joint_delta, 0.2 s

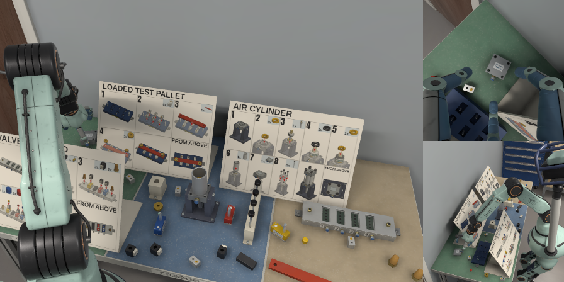R joints -30 34 98 -15 16 118, 537 309 104, 38 20 -90, 26 -96 -10, 86, tips 0 -51 147, 44 25 146, -44 26 147. Torso joints 283. Base. Camera -355 -417 979, 72 18 -67, 25 -97 0

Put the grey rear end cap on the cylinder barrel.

R513517480512487467501t500499500i501500500m500500500 B500500500
